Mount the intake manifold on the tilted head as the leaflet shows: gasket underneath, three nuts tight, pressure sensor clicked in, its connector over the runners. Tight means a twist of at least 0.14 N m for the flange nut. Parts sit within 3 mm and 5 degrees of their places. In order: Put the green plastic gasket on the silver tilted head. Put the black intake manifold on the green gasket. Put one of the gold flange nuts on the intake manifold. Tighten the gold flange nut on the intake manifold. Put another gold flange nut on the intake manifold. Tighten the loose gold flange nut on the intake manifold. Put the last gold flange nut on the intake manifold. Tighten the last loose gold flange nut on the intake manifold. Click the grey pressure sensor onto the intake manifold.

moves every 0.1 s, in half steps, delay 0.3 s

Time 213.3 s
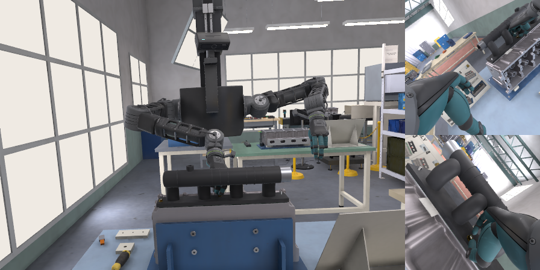C508 R510589479481594472527478406005t517533607i518561608m507544569r490541561e429523548 L612566526500600500518500598080t515501624i523405625m506405626r490460566e654498630

R498500499r500500503
hold
hold
R503502502499488497500
R506504502499478494500r500500499
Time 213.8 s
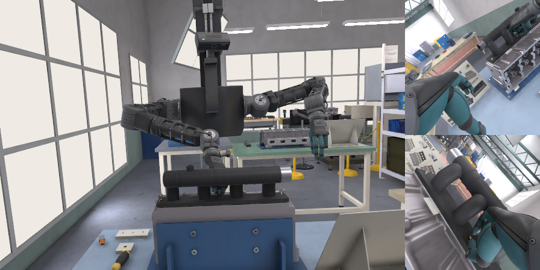C508 R509589479484595472532478408005t517533606i518561608m507544572r490540566e427522548 L612566526500600500518500598080t515501624i523405625m506405626r490460566e654498630

R506504502504482498500
R503504502509492501500m499500501
R504502500511498502500m499500502
R500502500510500504500
R501500498507500504500i499500499m500500501
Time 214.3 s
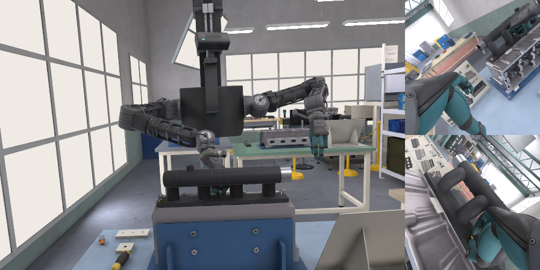C508 R510590480489595472542479412005t517533606i518561608m507544572r490540565e424522549 L611566526500600500518500598080t515501624i523405625m506405626r490460566e654498630

Rr500500501
hold
Rt500505500i500495500m500500501
hold
Rt500504500
Ri500501500
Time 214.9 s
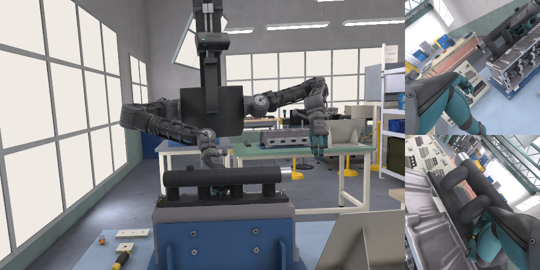C508 R510590480487596476542484411005t517533606i518561607m506543574r490540566e425521549 L611566526500600500518500598080t515501624i523405625m506405626r490460566e654498630

Rt501500498i501496498
Rt501507495i502489494m500500497r500501498
Rt502514491i503483490r500500497
Rt502513492m500500497r500500497
Rt502515491i504483489m500500497r500500497
R501500498i503482489m500500497r500500497
R501500498503500502500t501516490i503482488m500500497
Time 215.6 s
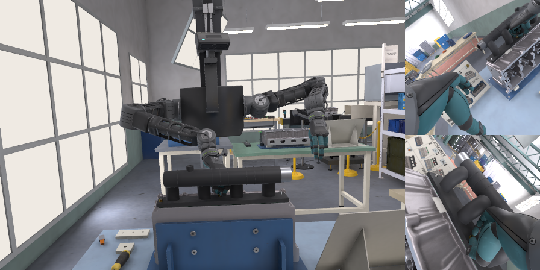C508 R511590480487596476542483411000t518537605i518559608m506543572r490540564e425521549 L612566526500600500518500598080t515501624i523405625m506405626r490460566e654498630

R499500497502502501500m500500497r500501497
R499502497502506501500
R498500499501516503500t502517489i504481487m500500497r500501498
R500500500498528506500e538496489
R500500500499536509500t502515491i504483489m500500497r500501498
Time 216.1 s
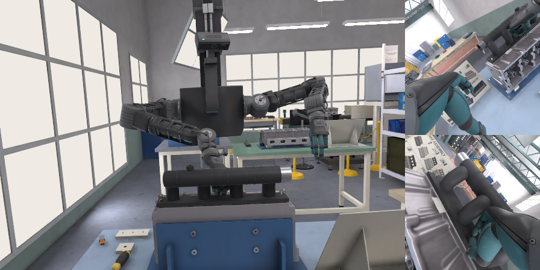C508 R511590480487596476542484411000t518537606i518558608m506543568r490540559e426521548 L612566526500600500518500598080t515501624i523405625m506405626r490460566e654498630

R498502499499536509500t502511494i503487492
R497502501500536507500t502507496i502491495m500501498
R497502501500536507500t502508495i502490494r500501499
R497502501499536509500t502510494i503489493m500502499
R497502501501536510500t502512493i503487492
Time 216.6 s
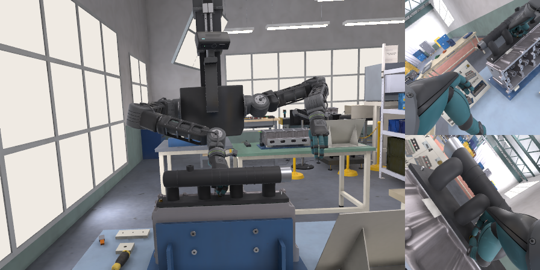C508 R511590480477595480520485403000t517536606i518558608m506543564r490542556e434521546 L612566526500600500518500598080t515501624i523405625m506405626r490460566e654498630

R497502501503526507500t502513492i502485490
R499502502503512502500t502515491i501483489
Rt503516490i504482488
hold
hold
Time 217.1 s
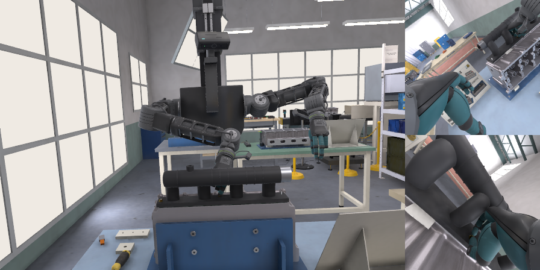C508 R510590480465593487492483402000t517537606i518558608m506545562r490543555e447523545 L612566526500600500518500598080t515501624i523405625m506405626r490460566e654498630

R497502501504500500500t501509495i501490495
Rt501500500i501500500
Rt500498500i500502500
Rt500496500i500503500
Ri500502500
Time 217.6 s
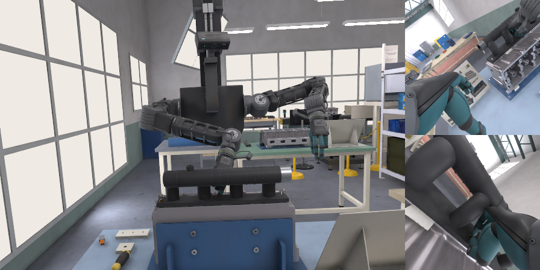C508 R510590480465593487491483402000t517537606i518558608m506545562r490543555e447524545 L612566526500600500518500598080t515501624i523405625m506405626r490460566e654498630

Rt500498500
R501498498498500499500
R501496498493498500500
R499496497490484496500e473486502
R499496497492458490500r500500501
